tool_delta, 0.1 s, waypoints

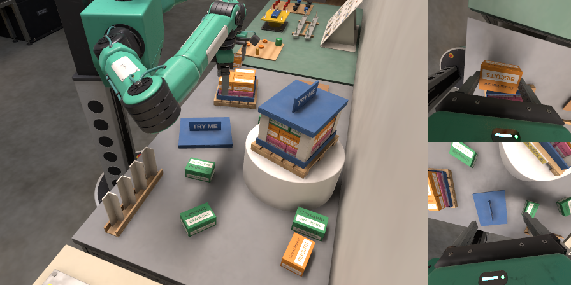R 28 520 890, 0 100 0, 10 0 -100, 106. L 93 681 1400, 0 100 0, 95 0 -30, 84. Base. Camera 778, 0 66 75, 100 0 0

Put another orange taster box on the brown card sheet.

R496556522500500510500 L457534466500500494492 B500500500
